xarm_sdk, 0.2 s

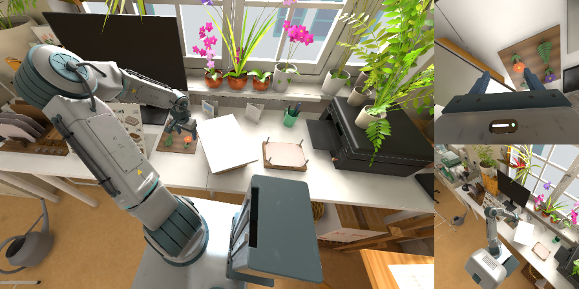R 173 -429 148, 0 -11 -99, 97 -25 3, 76. Base. Head -80 53. Camera -64 77 774, 10 -60 -80, -99 -17 0
arm.set_servo_cartesian([172.9, -429.3, 147.5, 178.3, 6.2, 75.3])
arm.set_gripper_position(584)
base.move(0.0, 0.0, 0.0)
head.move(-80.2, 52.7)

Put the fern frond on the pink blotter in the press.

arm.set_servo_cartesian([234.7, -435.9, 115.2, 179.3, 3.4, 83.6])
base.move(-0.2, 0.0, 0.0)
